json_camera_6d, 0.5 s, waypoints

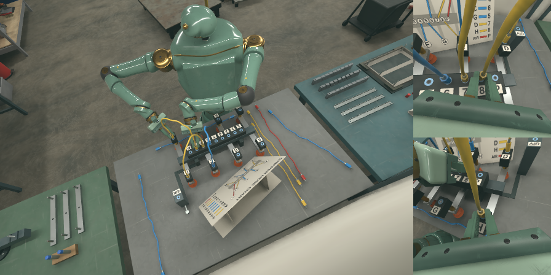R -199 -13 1112, 66 68 32, -60 73 -32, 15. L -57 42 1059, 18 96 23, -98 18 5, 15. Base. Camera 1087, -13 -48 -87
{"right": {"position": [-0.199, -0.013, 1.112], "rotation": [0.454, -0.017, -0.891, -0.599, 0.734, -0.319], "gripper": 0.015}, "left": {"position": [-0.057, 0.042, 1.059], "rotation": [-0.004, 0.230, -0.973, -0.983, 0.177, 0.045], "gripper": 0.015}, "base": [0.000, 0.000, 0.000]}

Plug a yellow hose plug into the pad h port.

{"right": {"position": [-0.196, -0.006, 1.129], "rotation": [0.460, -0.012, -0.888, -0.598, 0.734, -0.320], "gripper": 0.000}, "left": {"position": [-0.055, 0.050, 1.075], "rotation": [-0.003, 0.237, -0.971, -0.983, 0.177, 0.046], "gripper": 0.000}, "base": [0.000, 0.000, -0.001]}
